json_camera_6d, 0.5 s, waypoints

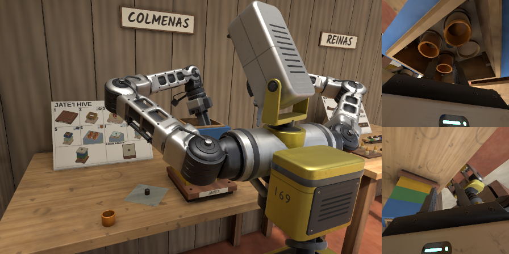R 296 -10 962, -17 98 -10, 93 13 -35, 43. L 60 11 886, 31 95 10, 37 -21 90, 36. Base. Camera 1292, 4 -97 -25
{"right": {"position": [0.296, -0.010, 0.962], "rotation": [0.330, 0.156, 0.931, 0.928, 0.125, -0.350], "gripper": 0.043}, "left": {"position": [0.060, 0.011, 0.886], "rotation": [-0.874, 0.247, 0.418, 0.372, -0.214, 0.903], "gripper": 0.036}, "base": [0.000, 0.000, 0.000]}

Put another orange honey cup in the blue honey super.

{"right": {"position": [0.296, -0.010, 0.962], "rotation": [0.330, 0.156, 0.931, 0.928, 0.125, -0.350], "gripper": 0.043}, "left": {"position": [0.060, 0.018, 0.888], "rotation": [-0.874, 0.247, 0.418, 0.371, -0.214, 0.903], "gripper": 0.026}, "base": [0.000, 0.000, 0.000]}
